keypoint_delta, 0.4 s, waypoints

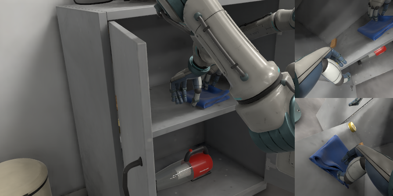R 237 443 1250, -15 96 22, -82 1 -57, 31, tips 15 24 122, 21 70 123, 4 70 123, -12 71 120, -27 72 108. L 108 376 925, -1 100 0, 60 1 -80, 30, tips 15 -25 122, 21 -70 123, 4 -70 123, -13 -70 119, -28 -72 108. Camera 492, -2 36 93, 100 7 0

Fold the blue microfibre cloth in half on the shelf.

R524486494516494514508502510t500500500i500500501m500500500r500500500l500500500 L499500500505499496499499503t500501500i500500500m500499500l500500500
